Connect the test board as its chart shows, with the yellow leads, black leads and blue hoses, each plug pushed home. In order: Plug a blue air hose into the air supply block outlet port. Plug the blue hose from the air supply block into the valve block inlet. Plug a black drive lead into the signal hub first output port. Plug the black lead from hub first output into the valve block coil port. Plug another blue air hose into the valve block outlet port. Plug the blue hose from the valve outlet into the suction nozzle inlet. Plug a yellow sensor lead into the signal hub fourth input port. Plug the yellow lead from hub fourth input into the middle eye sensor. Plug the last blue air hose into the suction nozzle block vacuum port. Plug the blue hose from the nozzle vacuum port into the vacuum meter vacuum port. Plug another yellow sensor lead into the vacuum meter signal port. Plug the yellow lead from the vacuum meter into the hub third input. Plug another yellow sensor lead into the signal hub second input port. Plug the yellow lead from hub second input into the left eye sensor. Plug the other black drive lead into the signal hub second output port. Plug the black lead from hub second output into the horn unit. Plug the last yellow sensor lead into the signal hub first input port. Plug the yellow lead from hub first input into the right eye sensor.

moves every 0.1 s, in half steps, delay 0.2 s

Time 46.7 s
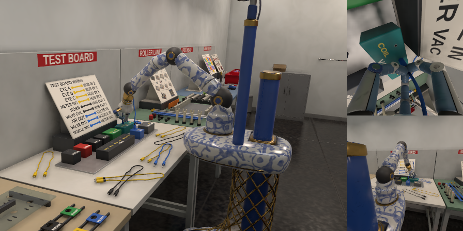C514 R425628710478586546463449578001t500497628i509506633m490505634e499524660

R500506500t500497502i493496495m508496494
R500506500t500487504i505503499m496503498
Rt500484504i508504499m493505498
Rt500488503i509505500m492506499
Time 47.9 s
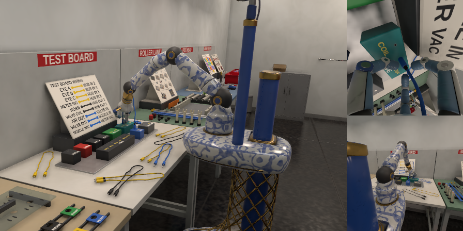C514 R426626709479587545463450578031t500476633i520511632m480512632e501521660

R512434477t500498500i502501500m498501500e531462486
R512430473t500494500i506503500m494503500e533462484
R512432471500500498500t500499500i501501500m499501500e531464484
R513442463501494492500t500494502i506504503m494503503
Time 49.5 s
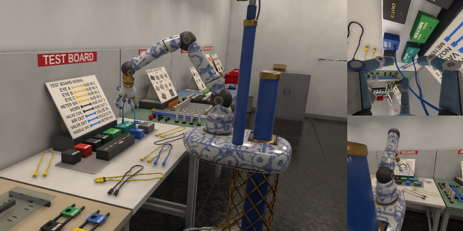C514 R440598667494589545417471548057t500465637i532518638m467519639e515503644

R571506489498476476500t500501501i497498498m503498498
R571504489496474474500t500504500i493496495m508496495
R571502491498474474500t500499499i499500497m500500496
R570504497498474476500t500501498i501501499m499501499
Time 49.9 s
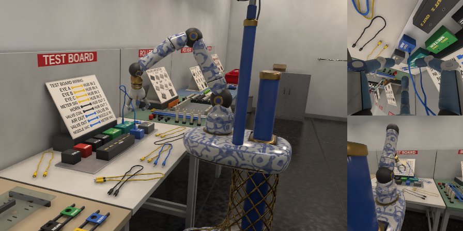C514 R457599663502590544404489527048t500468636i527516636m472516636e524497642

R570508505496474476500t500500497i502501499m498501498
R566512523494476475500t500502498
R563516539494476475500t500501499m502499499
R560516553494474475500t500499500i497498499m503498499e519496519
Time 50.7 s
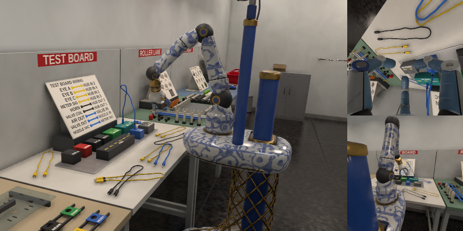C514 R486603674517589541404523488040t500470633i523513632m477513632e535493643

R560518561494474477500i500500501m500500501
R557518563494474477500t500502499i497498499m503498499
R557522565492476477500i499500500m501500500
R552536560492476477500t500501500
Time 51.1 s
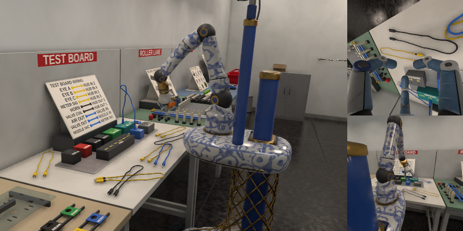C514 R502608690525588541415540465038t500473633i523513633m477513633e538493649

R542552553492476477500
R533568545492476479500
R525574536491478481500
R516560523495484488500e472538550
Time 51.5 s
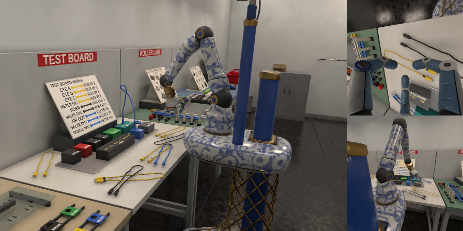C514 R512615702532586539429549449035t500474633i522513632m478513633e536496656

R509538515497490492500
R503518508
R500506502500498500500
hold
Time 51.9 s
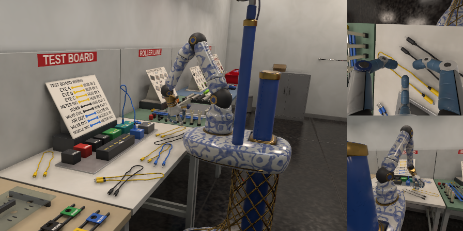C514 R516628708536585539443553438036t500474633i522513633m478513633e529505668

hold
R510526507t500503500i498498500m502498500
R521552516502500500500t500505500i496497500m504497500
R525560520m504497500
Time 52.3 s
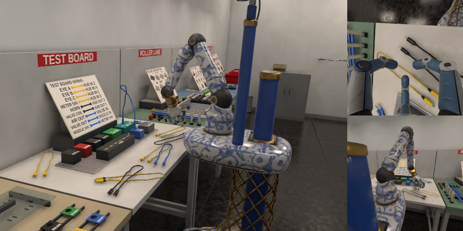C514 R516629708536585539443553437036t500474633i522513633m478513633e528506669

R523554520t500500499i498499499m502499499
R519542517t500504497i493496496m507496496
R513530513t500500499i498499499m502499499
R509526509t500504498i493496496m507496496
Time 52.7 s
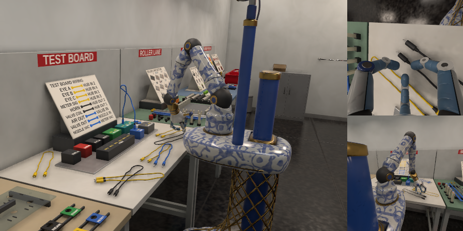C514 R522642713536584539443554438027t500478632i519510632m482510632e523514676

R506524506t500499502i502502502m498502502
R504518504m497502502
R504514502i505504504
R504512504m496503503
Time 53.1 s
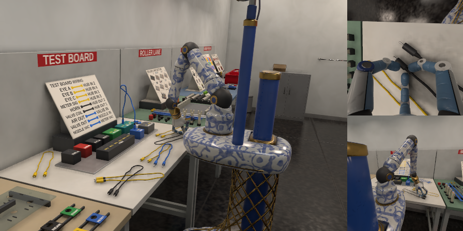C514 R523647714536584539443554438019t500480631i514507630m486508630e521517679

Ri502502504m499501503
Ri499501503m502500502
Rm502500502
Rt500501500i497500501m503500501
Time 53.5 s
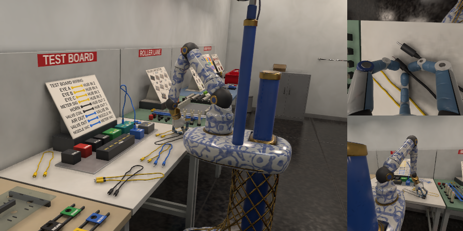C514 R523648714536585539443553437019t500479632i515507631m486507631e522517679

Ri496500501m504500501
Rm504500501
Ri496501502m504500501
Rt500500501i496501501m504499501
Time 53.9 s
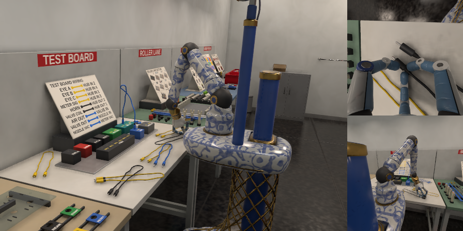C514 R523648714536585539443553437015t500480632i513504631m488505632e522517679

Ri495501501m500502500
Ri495500500
Rt500503500i495501498m505499498
Rt500504499i495500497m507499497
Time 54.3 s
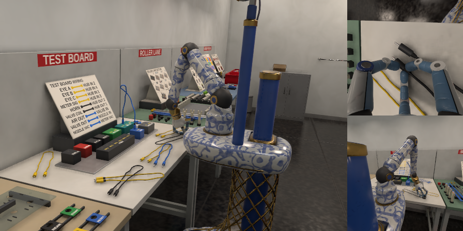C514 R524648714536585539443553437013t500479632i511503633m489504632e521517679

hold
R504510504
hold
R504502504
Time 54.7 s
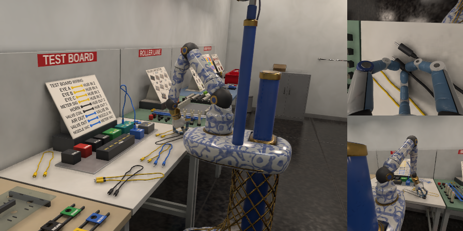C514 R524648714536585539443553437012t500480631i511503633m490504632e521517679

R502492504
R502476504t500502500i494500497m505498497
R500460502t500502500i493499497m506498497
R500452500t500503499i492498496m507497496
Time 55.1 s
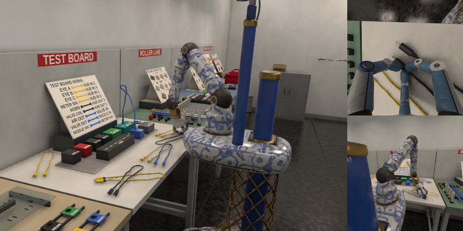C514 R524646715536585539443553438009t500483631i511503632m491504632e523515678

R502454500t500503499i492498495m508497495
R502472500t500504498i491497494m509496494
Ri490497494m510496494
Rt500504499i489496493m511495493
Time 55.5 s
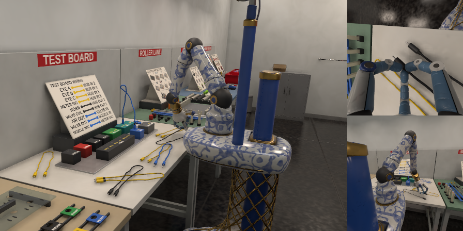C514 R524637715536585540443553438008t500485630i510503633m491504632e528509673

Ri488496492m512495492
Rt500504499i487495491m513495491
Rt500504499i486495490m514494490
R483484509498500502500t500503499i485495490m514495490
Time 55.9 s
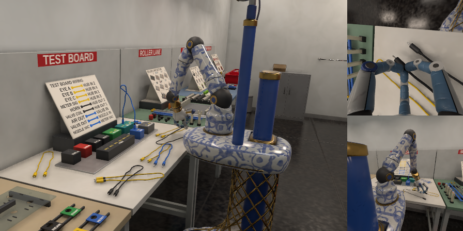C514 R524636715536584540443554438004t500489629i510502633m491502633e527509673

R456454527496500504500t500503499i484495489m515495489
R439434539494502506500t500504499m516494489
R437430539494502506500i483495488m517494488e526488500
R438434529494502506500t500505498i482494486m518493486
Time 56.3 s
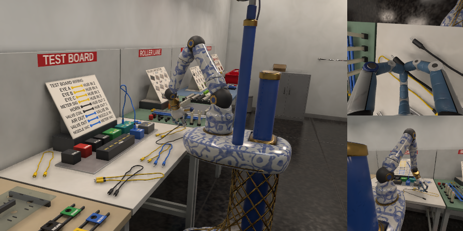C514 R518630719534586538442551437003t500490628i509501633m491501633e531506672

R441442512491500507500t500506497i481493485m519493485
R445452488487498509500t500507496i480493484m520492484
R451464462485498509500i480493483m520492483
R455474438483496511500t500508495i479492482m521492482
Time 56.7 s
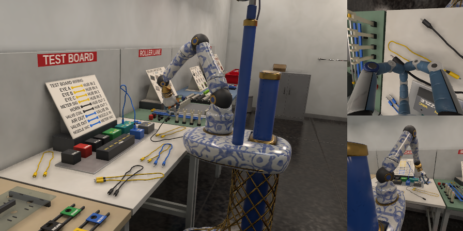C514 R505617723531589533439545435002t500491629i509501634m492501634e534505671

R460484419481494513500i478492481m522491481
R463490409481494513500
R461494407479494512500
R461494407479492514500t500508495
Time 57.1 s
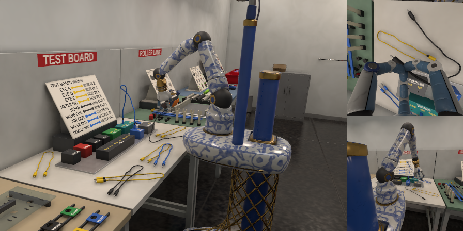C514 R494611708521595521438530427002t500491629i509501634m492501634e537500665

R461494409479492514500
R461494409479494514500e509494493
R461494407479494514500e508496495
R459494407479494514500
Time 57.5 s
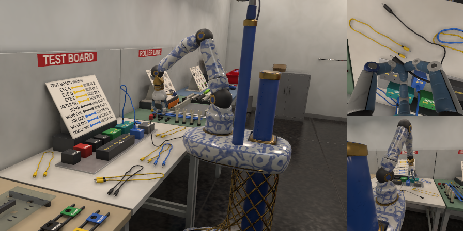C514 R484610687510599508441512421002t500491629i509501634m492501634e538498661

R457496404479494514500
R457496404481494515500
R459496407481492517500
R459496411479492516500
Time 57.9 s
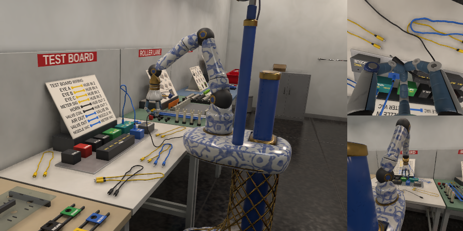C514 R474609666500600493444494417002t500491629i509501634m492501634e538497659

R456496420477494516500
R451498438477494516500
R447502460473492516500
R439506479469492516500
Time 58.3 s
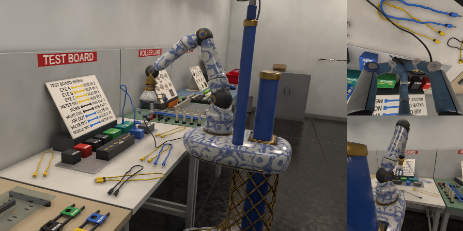C514 R464607647489597478450476417002t500491629i509501634m492501634e535499662

R436508497469494516500
R435510505469494518500
R437514507469492518500
R441522508471494516500
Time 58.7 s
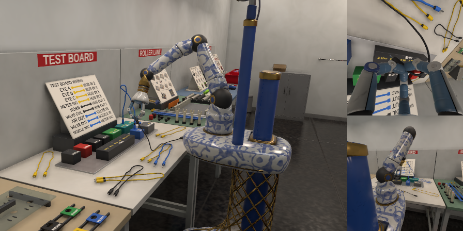C514 R450608642480588457460453422002t500491629i509501634m492501634e530511678

R449534506475496514500
R460540503481498511500
R470544502487498507500
R480540500
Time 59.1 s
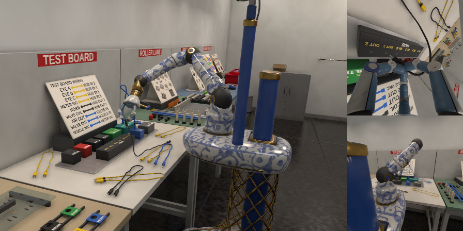C514 R438612643474576441469435431002t500491629i509501634m492501634e525525689

R488528501496500502500t500507496i480493483m520492483
R494514502t500506497i481494485m519493485
R498506500500502502500t500505498i483495487m517494487
hold
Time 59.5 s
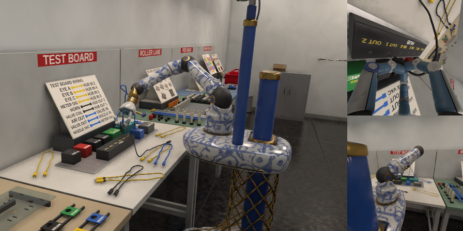C514 R433621643473571435472429435002t500491629i509501634m492501634e520537694

hold
hold
R502506498
R502512496
